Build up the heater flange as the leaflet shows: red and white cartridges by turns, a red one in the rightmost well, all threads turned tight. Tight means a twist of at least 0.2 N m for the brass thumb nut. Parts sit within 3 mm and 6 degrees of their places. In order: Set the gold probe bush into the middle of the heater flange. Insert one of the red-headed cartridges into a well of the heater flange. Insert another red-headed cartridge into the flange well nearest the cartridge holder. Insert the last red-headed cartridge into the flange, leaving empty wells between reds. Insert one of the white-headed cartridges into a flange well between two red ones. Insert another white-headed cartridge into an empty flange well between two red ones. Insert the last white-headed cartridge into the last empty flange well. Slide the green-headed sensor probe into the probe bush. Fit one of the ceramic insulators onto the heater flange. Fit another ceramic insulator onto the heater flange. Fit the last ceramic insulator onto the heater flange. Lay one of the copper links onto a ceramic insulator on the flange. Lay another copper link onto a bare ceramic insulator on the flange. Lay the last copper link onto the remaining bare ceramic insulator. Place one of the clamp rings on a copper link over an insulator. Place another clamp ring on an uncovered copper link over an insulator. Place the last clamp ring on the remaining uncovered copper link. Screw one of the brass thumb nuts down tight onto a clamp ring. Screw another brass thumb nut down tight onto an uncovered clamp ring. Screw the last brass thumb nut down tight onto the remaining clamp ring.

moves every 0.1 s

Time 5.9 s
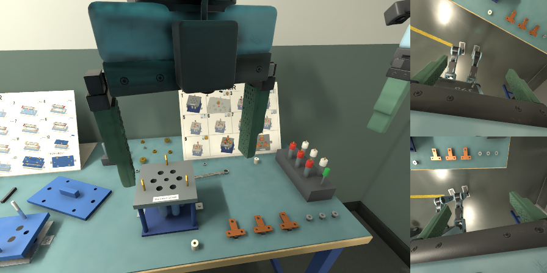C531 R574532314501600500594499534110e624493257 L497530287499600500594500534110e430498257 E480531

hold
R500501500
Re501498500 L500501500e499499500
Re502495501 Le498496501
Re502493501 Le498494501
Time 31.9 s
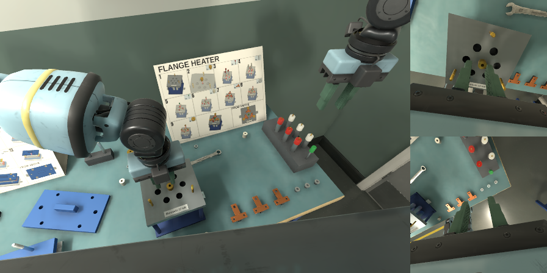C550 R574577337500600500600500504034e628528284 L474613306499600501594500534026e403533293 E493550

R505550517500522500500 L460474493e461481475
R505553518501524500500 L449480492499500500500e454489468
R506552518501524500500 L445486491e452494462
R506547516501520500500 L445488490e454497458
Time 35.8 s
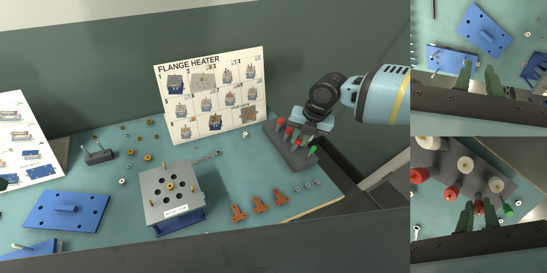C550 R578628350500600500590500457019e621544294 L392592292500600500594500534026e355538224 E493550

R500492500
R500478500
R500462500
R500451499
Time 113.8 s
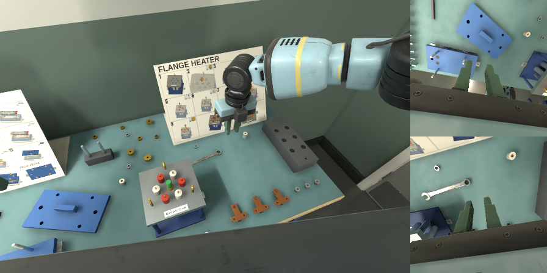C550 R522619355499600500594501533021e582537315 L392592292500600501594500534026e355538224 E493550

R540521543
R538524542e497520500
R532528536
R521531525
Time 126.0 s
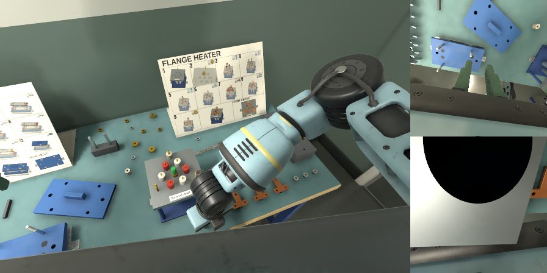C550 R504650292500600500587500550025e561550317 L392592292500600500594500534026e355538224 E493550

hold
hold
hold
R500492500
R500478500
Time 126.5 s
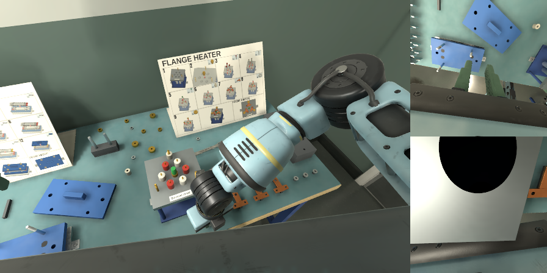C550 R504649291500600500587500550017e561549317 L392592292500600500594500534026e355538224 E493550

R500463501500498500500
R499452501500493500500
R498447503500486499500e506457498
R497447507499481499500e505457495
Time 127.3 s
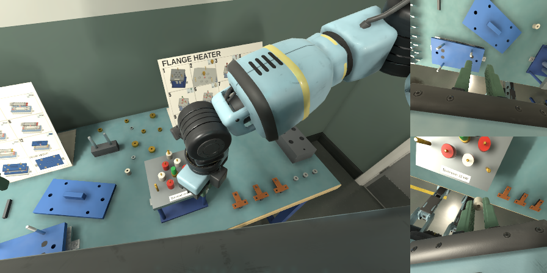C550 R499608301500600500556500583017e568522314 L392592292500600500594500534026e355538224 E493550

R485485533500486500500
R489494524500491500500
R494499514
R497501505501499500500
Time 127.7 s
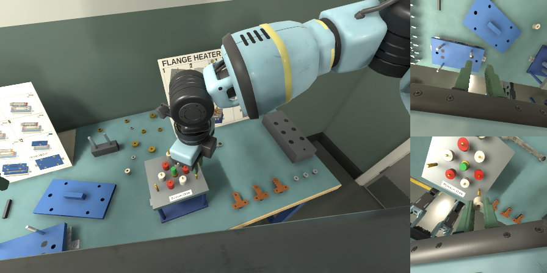C550 R494604312500600500543500590017e566523314 L392592292500600500594500534026e355538224 E493550

hold
R500500500
hold
R501503500
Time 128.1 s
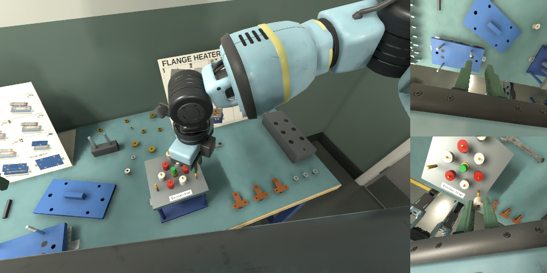C550 R494604312500600501543499590017e566523314 L392592292500600500594500534026e355538224 E493550

R501507500499500501500
R501510501e500504501
R500509501
R500506500
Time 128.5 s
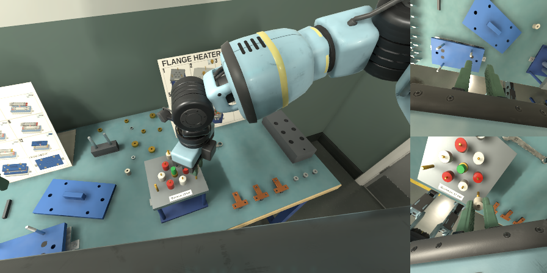C550 R494608312499600500543501590017e566524315 L392592292500600500594500534026e355538224 E493550

R500505500
R500503500
R500502500
R500503500
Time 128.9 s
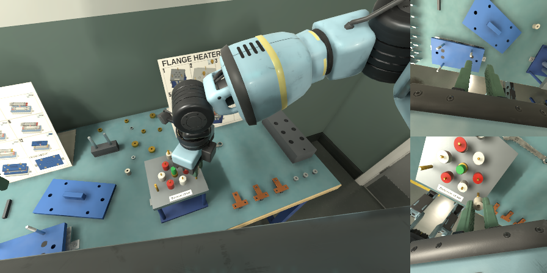C550 R494609312499600500543501590017e566525315 L392592292500600500594500534026e355538224 E493550

R500503500
R500502500
hold
hold
hold
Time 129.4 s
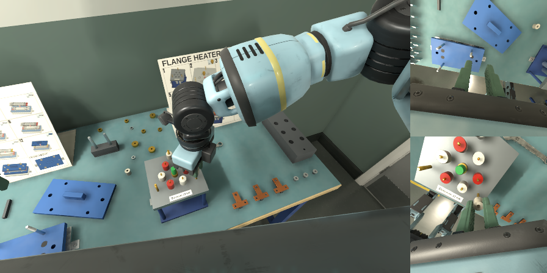C550 R494610312499600500543501590017e566526315 L392592292500600500594500534026e355538224 E493550

R500508500
R500517500
R500521500
R500519500
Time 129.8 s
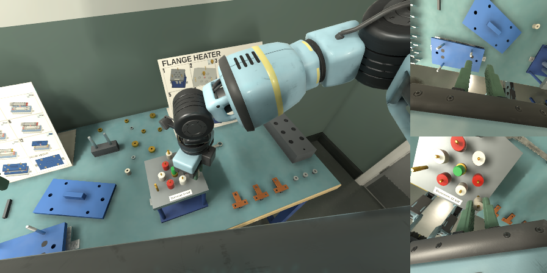C550 R494614313499600500543501590017e565528316 L392592292500600501594500534026e355538225 E493550

R500520500
hold
hold
hold
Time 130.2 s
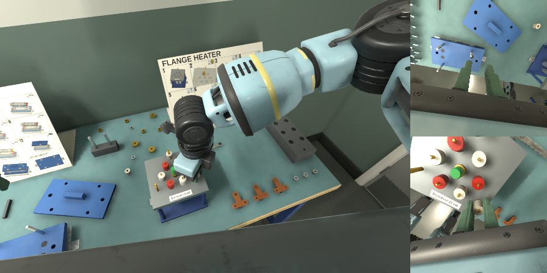C550 R494618312499600500543501590017e564531316 L392592292500600500594500534026e355538224 E493550

R501503500
R501503500
R501506500
R501506500
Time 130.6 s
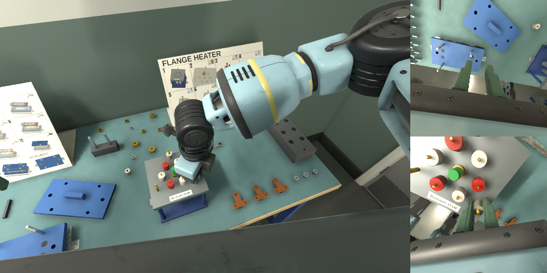C550 R494620312499600500543501590017e564532316 L392592292500600501594500534026e355538224 E493550

R501506500
R501507500e497501500
hold
hold
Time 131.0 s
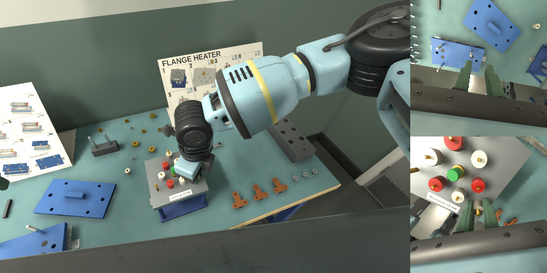C550 R494621313499600499543501590017e563532317 L392592292500600500594500534026e355538225 E493550

R501507500500500500510 L500500501500500500510
R501507500500500500508
hold
hold
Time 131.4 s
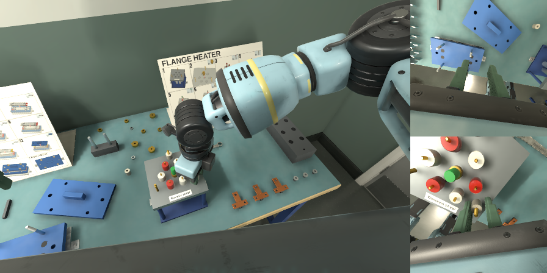C550 R494621313499600499543501590024e563532316 L392592292500600500594500534036e355538224 E493550

R500504497 L501502502500501500500
R500489497 L510510511500504500500
R501470497 L520519521500508500500
R507452501 L527525528500513500500
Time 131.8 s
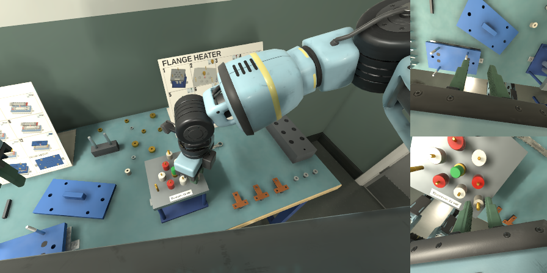C550 R495617312499600499543501590025e565529316 L396595295500600500595500530036e356537231 E493550

R516449502e522468491 L532531533500517500500
R530465504 L534533534500520500500
R542481506 L534533534501523500500
R553492508 L533532534501523500500e524504549
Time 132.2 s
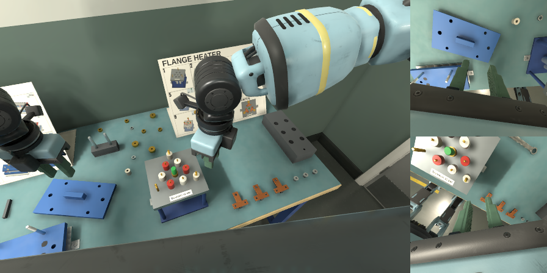C550 R507599314499600500543501590025e580519312 L411610311500600500600500498036e364536254 E493550

R558495508500500499500 L533531535500522500500e528506548
R560496508 L533532535500521500500e531511546
R560496508 L533532533501519500500e532515541
R560496508 L529529530501515500500e531516534
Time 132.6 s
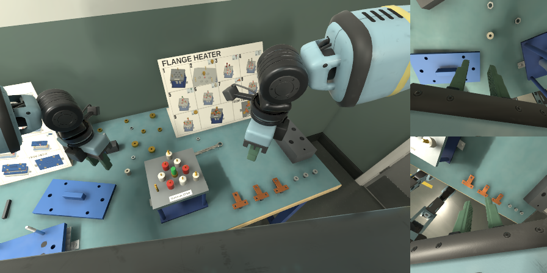C550 R530597317499600500543500590025e605520302 L424622324500600499595500470036e377541274 E493550

R559496508 L524523525501511499500e527514526
R560496508 L513514514
R559497507 L504505504500502500500
R559495507500500499500e534511462
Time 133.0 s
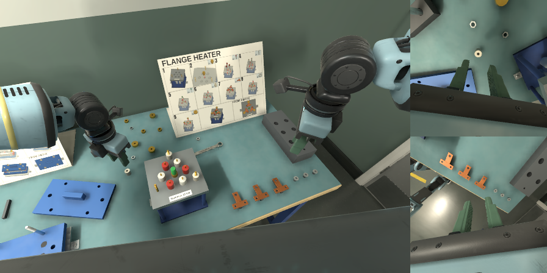C550 R559595321499600500543501590025e626525286 L432631333500600500590500457036e384544281 E493550

R560496507
R559496508
R559496508
R558495508
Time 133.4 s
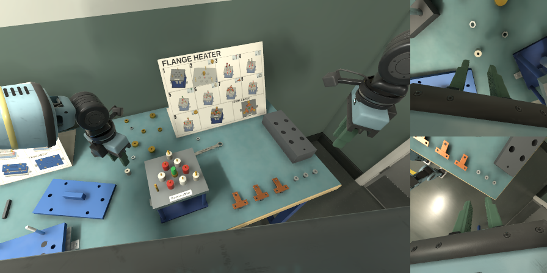C550 R585593324499600500543501591025e638532269 L432630333500600500590500457036e384544281 E493550

R552496507
R532498505500501499500
R510499502
hold
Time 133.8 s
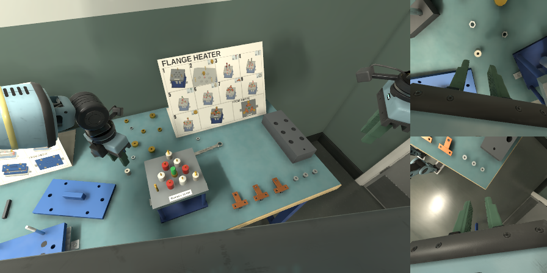C550 R600592326499600500543500590025e641536262 L432630333500600500590500457036e384544282 E493550

hold
hold
L500500500
L499509501
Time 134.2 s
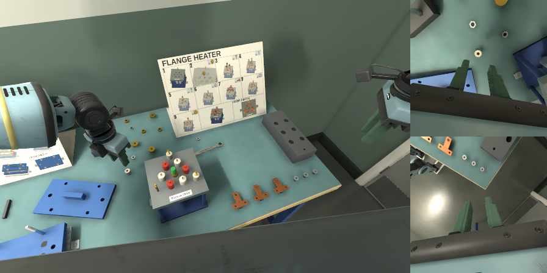C550 R600592326500600500543500590025e641536262 L432630333500600500590500457036e384544281 E493550

L499525502
L500535501
L500535500
L500529500
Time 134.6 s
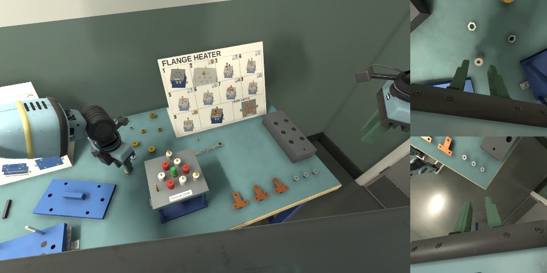C550 R600592326500600500543500590025e642536262 L432641334500600500590500457036e387552283 E493550

R500500500 L500520500
L500512500e504503502
hold
L500500501
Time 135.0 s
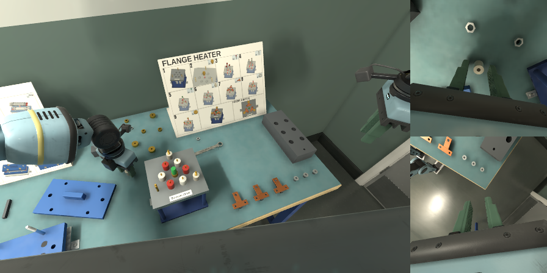C550 R600592326500600500543500590025e642536262 L432649334500600500590500457036e389555284 E493550

hold
hold
L500500500500499500464
hold
hold
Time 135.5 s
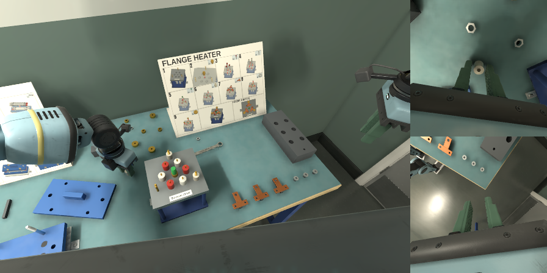C550 R600592326500600500543500590025e641536262 L432649334500600500591500458019e389555284 E493550

hold
hold
hold
L500491500
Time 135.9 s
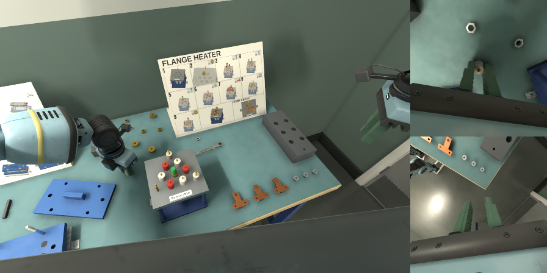C550 R600592326500600500543500590025e641536262 L432649334500600500591500458016e389555284 E493550

L500476500
L504465497
L510462492
L519462485
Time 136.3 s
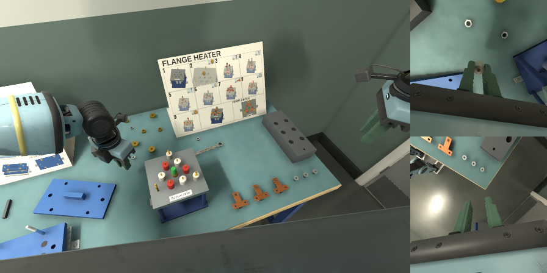C550 R600592326500600500543500590025e642536262 L435634331500600500591500458016e386548282 E493550

L527462477e499476500
L533462472
L536462471
L537464470
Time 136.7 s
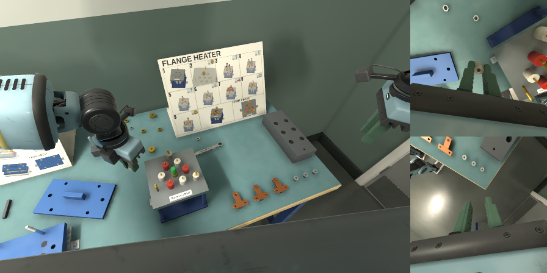C550 R600592326500600500543500590025e641536262 L447619321500600501591500458016e386538283 E493550

L538465469
L537468470e517479509
L535472471
L528482477
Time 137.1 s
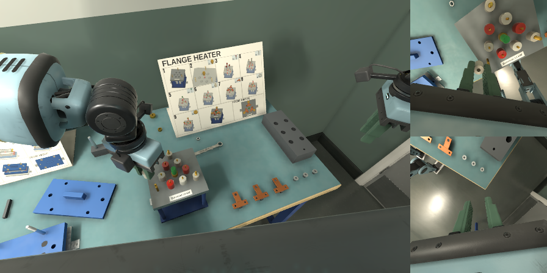C550 R599592327500600500543500590025e641536262 L465604307500600501591501458016e392529286 E493550

L518495485
L509501493
hold
hold
hold
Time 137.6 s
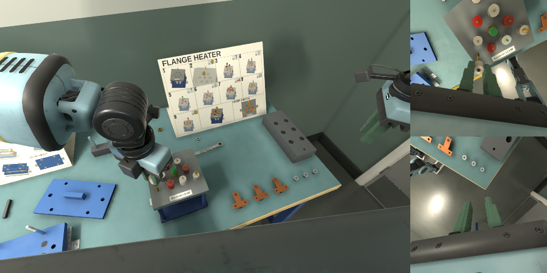C550 R600592327500600500543500590025e641536262 L469604304500600500591500458016e396529288 E493550

L499505500
L498510500
L498510500
L499508500
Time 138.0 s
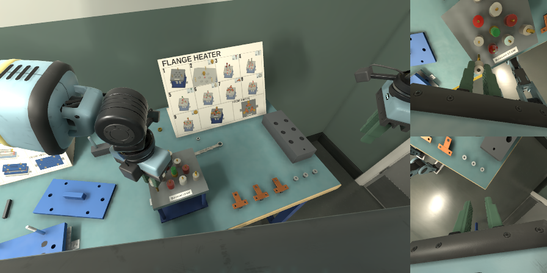C550 R600592327500600500543500590025e641536262 L468607304500600500591500458016e396531289 E493550

L500506500
L500504500
L500502500
L500502500
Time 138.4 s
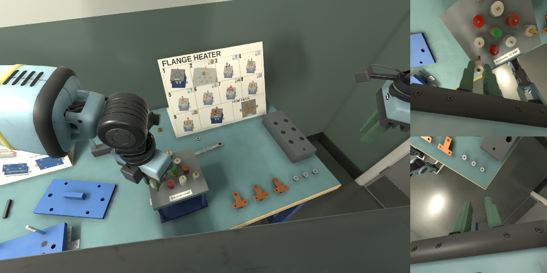C550 R600592327500600500543500590025e641536262 L468609304500600500591500458016e396532289 E493550

L500503500
hold
L499502500
hold
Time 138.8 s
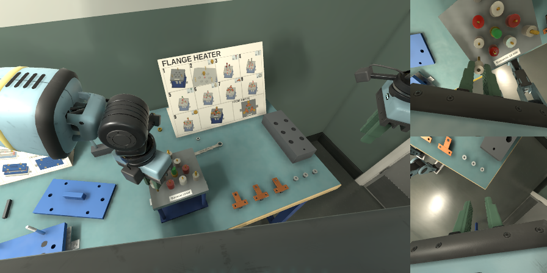C550 R600592327500600500543500590025e641536262 L468610304500600500591500458016e396532289 E493550

hold
L499509500
L499517500
L499521500
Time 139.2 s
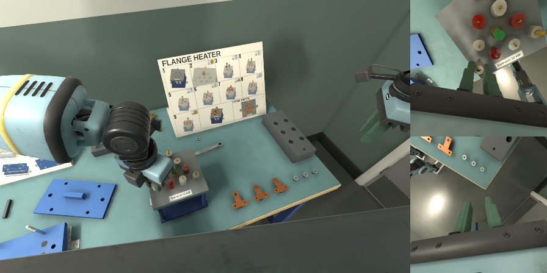C550 R599592327500600500543500590025e641536262 L468613304500600500591500458016e396535289 E493550

L500519500e503508503
L500512500
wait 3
L500502500
L500503501
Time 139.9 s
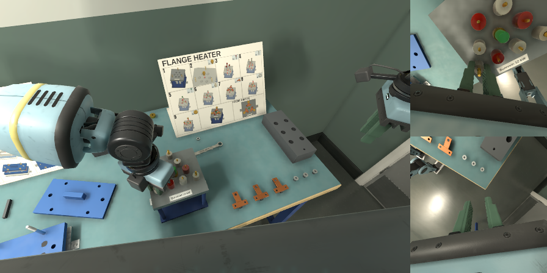C550 R600592327500600500543500590025e641536262 L468618304500600500591500458016e397537290 E493550

hold
hold
hold
R500500501500500500509 L500503500500500499510
L500503500500500500509
